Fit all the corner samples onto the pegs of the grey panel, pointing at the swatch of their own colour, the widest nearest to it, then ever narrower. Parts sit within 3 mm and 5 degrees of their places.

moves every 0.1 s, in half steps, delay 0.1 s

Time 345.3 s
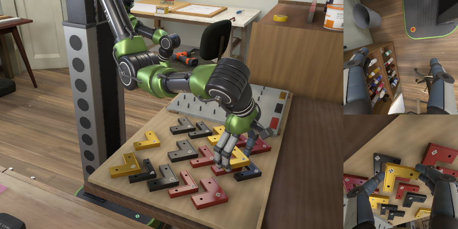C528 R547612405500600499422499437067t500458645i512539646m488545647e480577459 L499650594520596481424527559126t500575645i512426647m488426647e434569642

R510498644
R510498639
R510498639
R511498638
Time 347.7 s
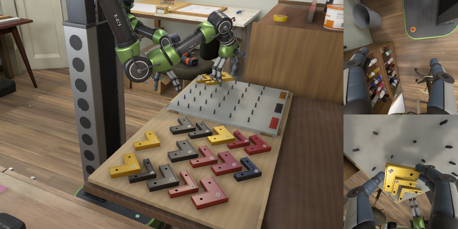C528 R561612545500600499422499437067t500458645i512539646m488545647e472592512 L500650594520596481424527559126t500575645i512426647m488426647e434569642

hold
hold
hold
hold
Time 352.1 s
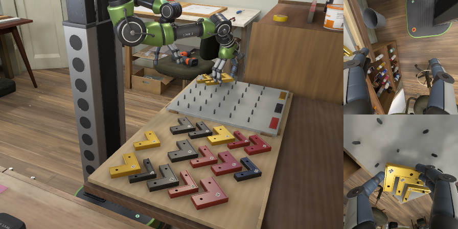C528 R562615549500600499422499438067t500458645i512539646m488545647e466559511 L499615594520596481424527559126t500575645i512426647m488426647e434534642

R500524500
R500522500
R497514499
hold
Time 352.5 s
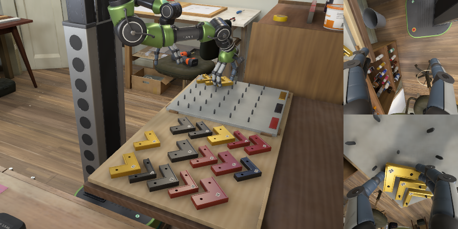C528 R562619549500600499422499438067t500458645i512539646m488545647e467559511 L499615594520596481424527559126t500575645i512426647m488426647e434534642

R497502499
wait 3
R499498498t500505500i500499500m500493500
R499496498t500502500i500499500m500498500
R499492498t500499500i500501500m500501500
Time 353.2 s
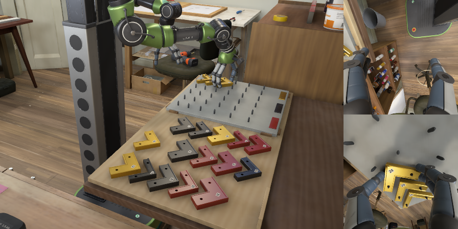C528 R562620549500600499422499438068t500458645i512539646m488545647e467559511 L499615594520596481424527559126t500575645i512426647m488426647e434534642

R499488498t500498500i500503500m500502500
R498482497t500497500i500504500m500503500
R493474493t500496500i500505500m500504500
R479464471t500492500i500510500m500507500
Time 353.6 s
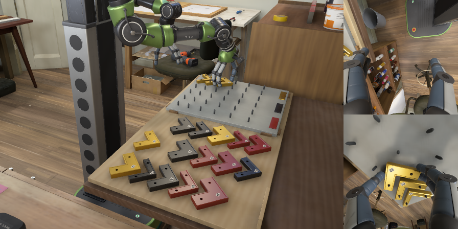C528 R562618549500600500422500438072t500456646i512541646m488548647e466559511 L499615594520596481424527559126t500575645i512426647m488426647e434534642

R461460444t500494500i500508500m500503500
R444470415m500500499
R432482396m500498500
R424492387500498500500m500499500
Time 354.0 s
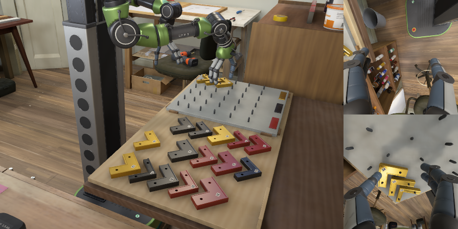C528 R557613541500600500422500438085t500449646i512550647m488552647e460561508 L500615594519596481424527559126t500575645i512426647m488426647e434534642

R423494386
R422498384
R423500383
R423502383
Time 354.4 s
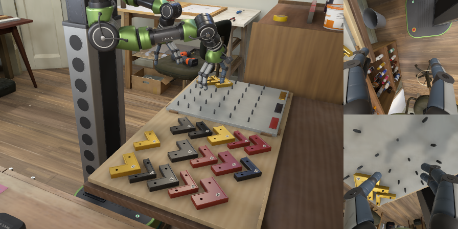C528 R544611522500600500422500437085t500449646i512550647m488551647e445562503 L499615594520596481424527559126t500575645i512426647m488426647e434534642

R425502384
R426502386498498501500
R427500385
R427500385
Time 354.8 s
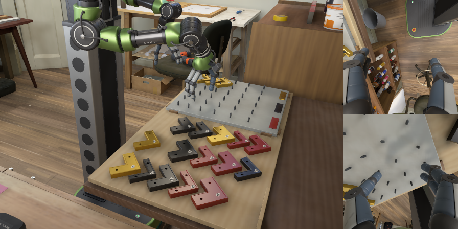C528 R531612502501600500422501437085t500449646i512550647m488551647e432561505 L499615594520596481424527559126t500575645i512426647m488426647e434534642

R426500383
R426500386499498503500
R426498386
R426500386
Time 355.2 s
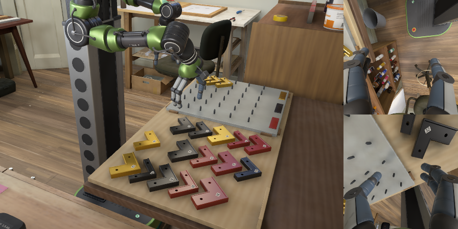C528 R519612483501600500423501436085t500449646i512550647m488551647e428561511 L499615594520596481424527559126t500575645i512426647m488426647e434534642

R425504384498498501500
R423504383
R422502381
R424500380
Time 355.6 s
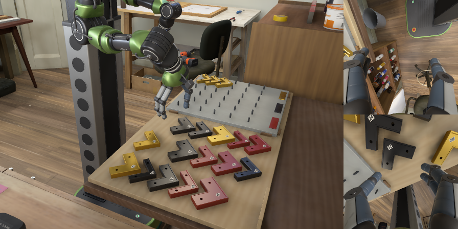C528 R506612464501600501424501435085t500449646i512550647m488551647e433561514 L499615594520596481424527559126t500575645i512426647m488426647e434534642

R427500381
R433506391499498503500
R442514404
R458524432
